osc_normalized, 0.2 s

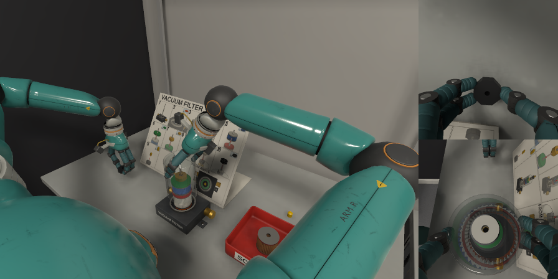R 414 59 191, 3 52 -86, 100 -5 1, 82, tips 0 -53 145, 12 47 147, -12 46 146. L 442 356 51, 0 0 -100, 5 100 0, 28, tips 0 23 145, 12 -23 146, -12 -22 146. Base. Camera 0 -261 563, 76 43 -50, 49 -87 0

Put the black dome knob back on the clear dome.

[0.000, 0.000, -0.011, 0.000, 0.000, 0.000, -0.07, 0.000, 0.000, 0.000, 0.000, 0.000, 0.000, 0.000, 0.000, 0.000, 0.009, -0.011, 0.023, 0.000, 0.000, -0.007, 0.79, 0.000, -0.007, 0.000, 0.000, 0.000, 0.000, 0.000, 0.006, -0.003, 0.000, 0.000, 0.000]
